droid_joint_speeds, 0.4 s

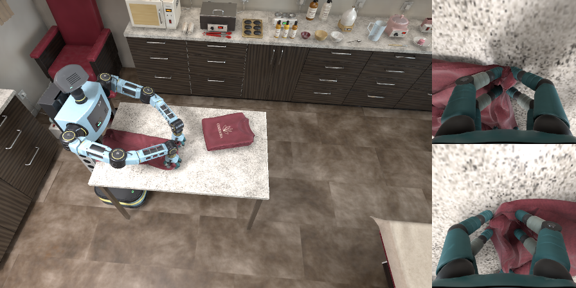R joints 77 13 -94 51 -93 81 39, 569 -103 18, -8 0 -100, -100 0 8, 35, tips 18 -26 131, 19 26 131, -19 26 131, -19 -28 131. L joints 72 8 -84 48 -103 84 40, 563 71 15, -8 -1 -100, 100 0 -8, 6, tips 19 14 129, 19 -8 126, -19 -9 127, -19 11 128. Torso joints 683. Base. Camera 984 -905 1540, -8 55 -83, 99 16 1

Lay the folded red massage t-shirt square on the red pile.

[0.00, 0.08, -0.01, 0.16, -0.02, -0.02, 0.08, 0.88, 0.000, 0.030, -0.008, 0.000, -0.041, -0.013, 0.000, -0.040, -0.013, 0.000, 0.035, -0.013, -0.02, 0.09, -0.01, 0.18, -0.02, -0.01, 0.10, 1.00, 0.000, -0.031, -0.012, 0.000, 0.045, -0.020, 0.000, 0.043, -0.021, 0.000, -0.043, -0.020, 0.000, 0.000, 0.000, 0.000]
